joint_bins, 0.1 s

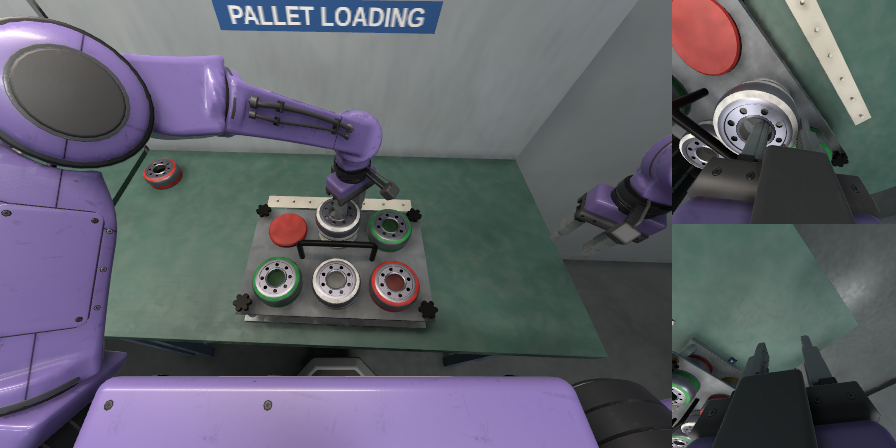R joints 147 105 48 117 -43 -138 103, 372 -470 193, 0 0 -100, -56 -83 0, 48. L joints 130 -5 44 87 -19 -66 114, 480 -30 151, 0 0 -100, 64 -77 0, 39. Torso joints 803. Base. Head 0 57. Camera 121 0 645, 54 0 -84, 0 -100 0

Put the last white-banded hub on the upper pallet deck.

128 128 128 128 128 128 128 129 128 128 128 128 128 128 128 77 128 128 128 128 128 128
